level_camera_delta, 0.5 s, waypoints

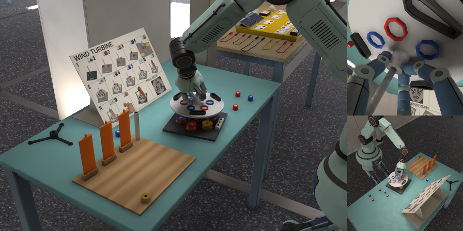R 69 595 1155, 17 86 48, -98 16 8, 16, tips 0 -32 155, 4 4 145, -10 3 148. Base. Camera 713, 0 50 86, 100 0 0

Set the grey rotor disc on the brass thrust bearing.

R501514502500500500485t500516497i495493497m502484494 B500500500
